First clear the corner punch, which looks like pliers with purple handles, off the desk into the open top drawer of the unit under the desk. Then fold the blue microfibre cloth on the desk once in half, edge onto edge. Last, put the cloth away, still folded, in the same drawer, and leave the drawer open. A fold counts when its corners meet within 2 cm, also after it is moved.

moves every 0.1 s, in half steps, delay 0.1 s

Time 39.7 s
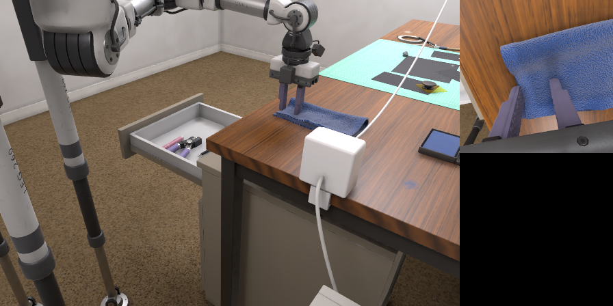C532 R540602462500600500580500440033e458536499

hold
hold
R500508500501500502490
R500508500501500502490
R500508500500500500490
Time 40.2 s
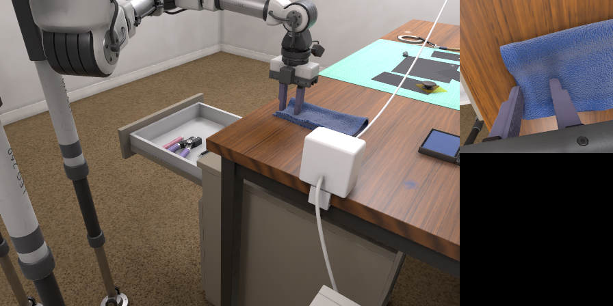C532 R540602462500600500580500440033e458536499

hold
hold
R498508501501500502490
R498508501501500502490
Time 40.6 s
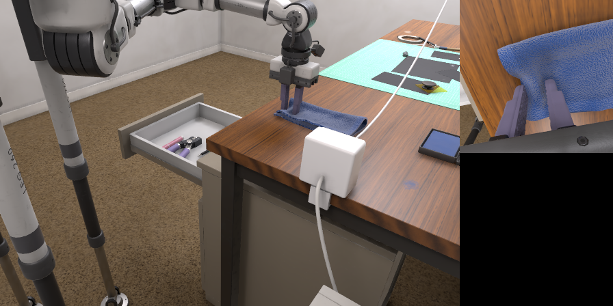C532 R541602462501600500580499440023e458536499

R497508499499500503493
R497508499499500503493
hold
R500508500500500500500
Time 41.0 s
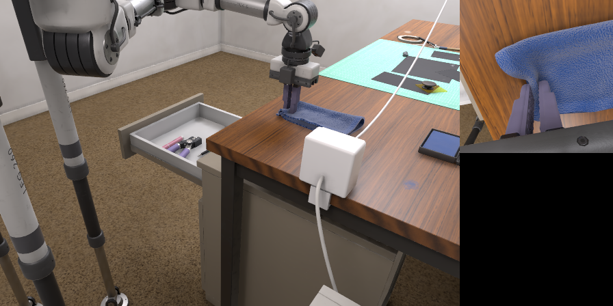C532 R540602462500600500580500440009e458536499

hold
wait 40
R499496498
R502480496
R507450496e506470494
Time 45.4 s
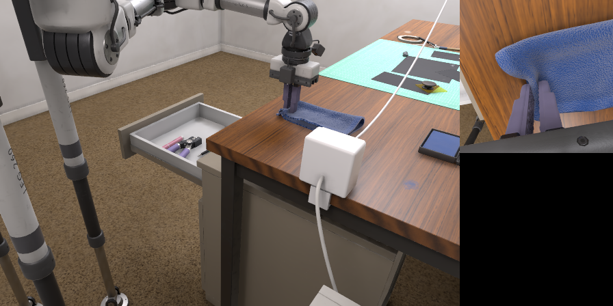C532 R541601462500600500580500440008e458536499

R508424494e506456491
R508408497e503454491
R504406502e499458491
R495404518e486456493
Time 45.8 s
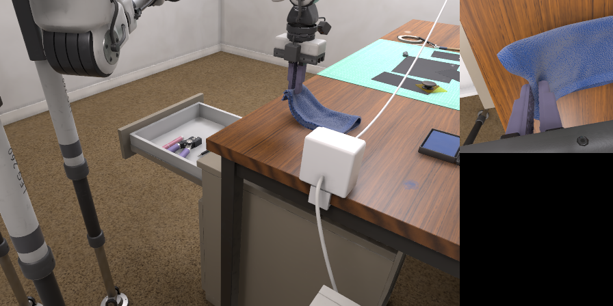C532 R542586461500600500580500440008e459528497

R486406536e475460495
R475410556e458466499
R465418570e452472501
R458432581e446480503
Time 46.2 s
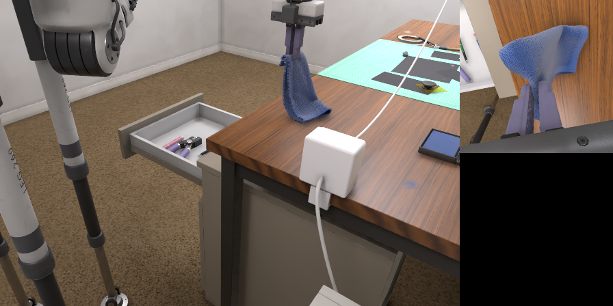C532 R539566469500600500580500440008e454520496

R457450590500502500500e446488503
R456482595e447506507
R453512599e449520510
R456540600e452528511
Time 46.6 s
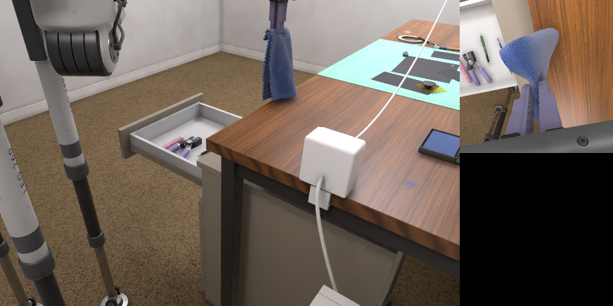C532 R530558488500600500579499439008e443518497

R460556595
R462564591
R463568588
R464574582501502502500e471540507
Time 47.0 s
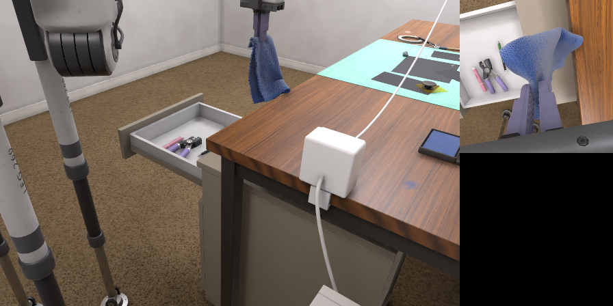C532 R521570508500600499579499439008e433526500

R469584572e475538505
R476596557e479544505
R481604544e484556506
R485608534e489558505
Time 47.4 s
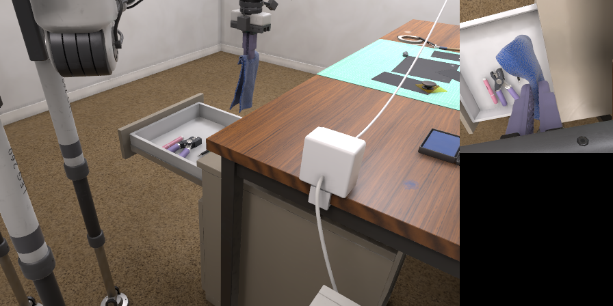C532 R516588521500600499579500439008e428535501

R487610531e489554502
R486612529e492554503
R484610530e492556498
R470598535e486550497
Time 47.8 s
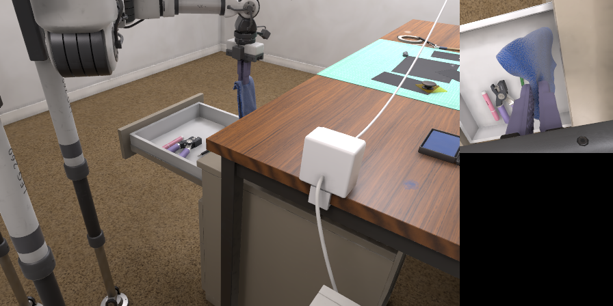C532 R513611528500600499579500439008e427546502

R458586541e474540493
R445578544
R443572544
R439572546
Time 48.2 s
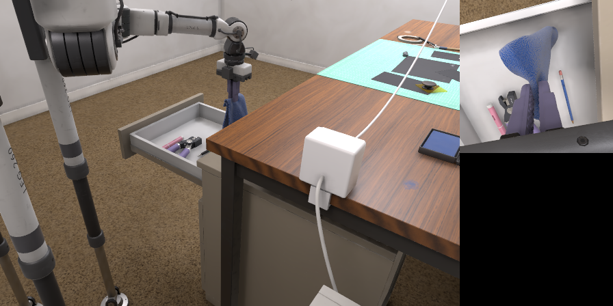C532 R504629536500600499579500439008e423556501

R439572546
R439572546e479530490
R441572545e484526491
R440572547
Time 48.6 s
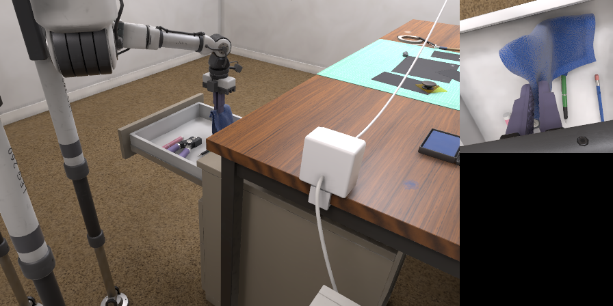C532 R491644546500600499579500439008e418563499

R439570546
R446564541
R453556537
R462544530503502501500
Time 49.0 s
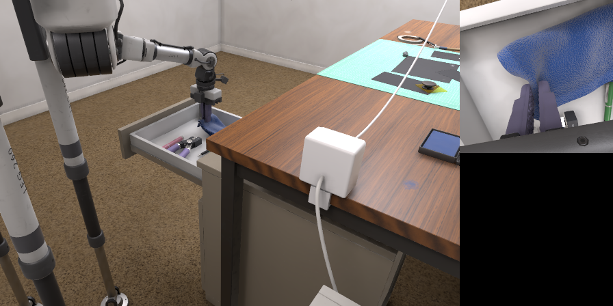C532 R480658555500600499579499439008e417570497

R468534524
R473524521
R478518515
R488510508
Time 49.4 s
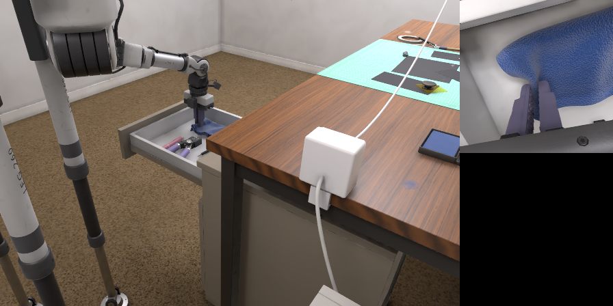C532 R473664560500600500579500438008e417575496

hold
hold
hold
R500500500500500500528
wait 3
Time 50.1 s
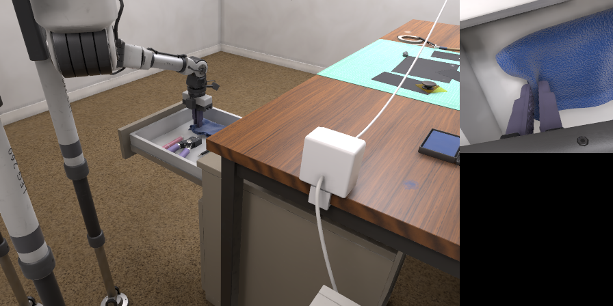C532 R472665561500600500579500438008e417575496

hold
hold
R501494502
R501484502
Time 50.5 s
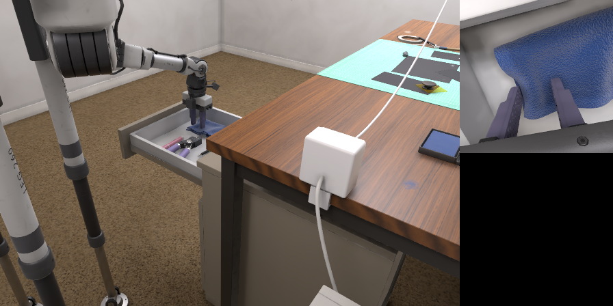C532 R472665561500600500579500438036e417575496

R500466500e490474507
R501446497
R503432486500500500540
R508424466498500501540
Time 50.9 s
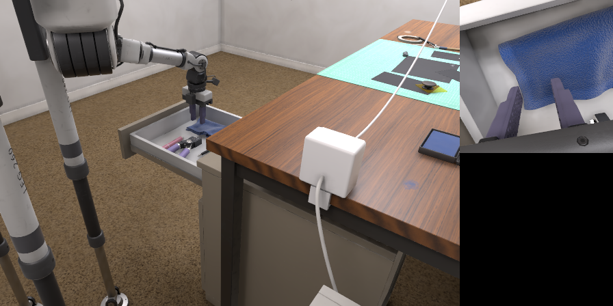C532 R473659561500600501579500438036e415571496

R511426444498500501540
R515434429499500498540e451460492
R516444427499500498540
R515452432500500500540
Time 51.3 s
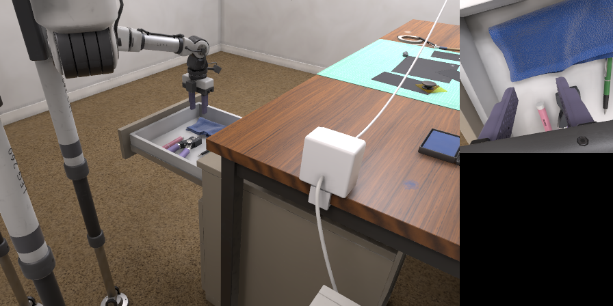C532 R475644550500600500578500438055e406563495

R512464446498500501540
R509476463497500499530
R504486481
hold
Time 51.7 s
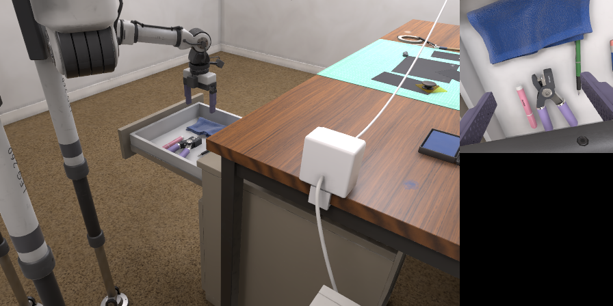C532 R477636539500600500578500438109e401559494

R502498499500500500500
hold
hold
hold
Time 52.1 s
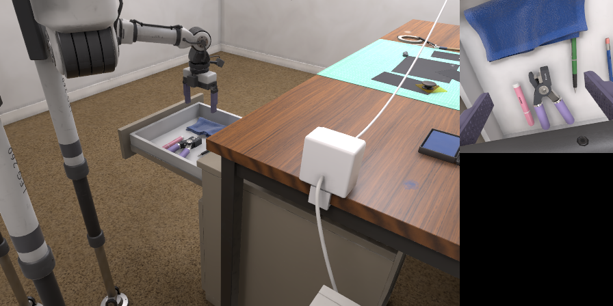C532 R477635538500600500579500438110e400559494

hold
hold
hold
hold
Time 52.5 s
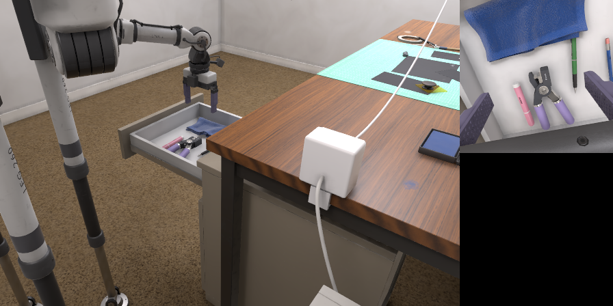C532 R477635538500600500579500438110e400559494

hold
hold
hold
hold
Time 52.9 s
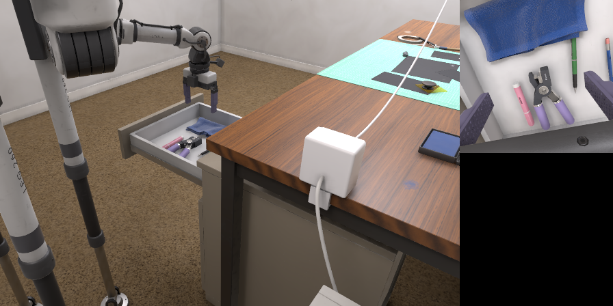C532 R477635538500600500579500438110e400559494

done
